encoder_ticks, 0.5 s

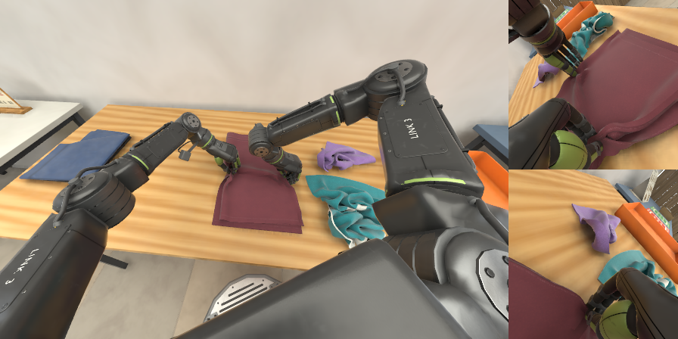R joints 104 38 -127 109 84 -96 168, 410 -285 27, -1 0 -100, -17 -98 0, 0, tips 16 47 121, 20 57 127, 4 52 124, -12 49 122, -28 51 109. L joints 76 -3 -82 40 113 -76 -82, 511 -98 24, -1 -4 -100, 47 88 -4, 0, tips 17 -46 122, 16 -60 126, 4 -53 124, -13 -50 122, -28 -52 109. Torso joints 364. Base. Head -22 50. Camera 95 -31 528, 59 -24 -77, -38 -93 0
3226,2482,601,3287,3002,956,3965,0,16,47,121,20,57,127,4,52,124,-12,49,122,-28,51,109,2913,2008,1113,2499,3338,1183,1114,0,17,-46,122,16,-60,126,4,-53,124,-13,-50,122,-28,-52,109,364,0,0,2048,1797,2617

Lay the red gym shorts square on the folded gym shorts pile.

3243,2495,599,3316,2981,954,3933,34,15,21,125,21,72,125,4,72,125,-12,72,122,-28,74,109,2912,2008,1113,2497,3338,1184,1113,0,19,-71,109,20,-38,117,4,-47,121,-13,-50,122,-28,-52,109,364,0,0,2048,1796,2617
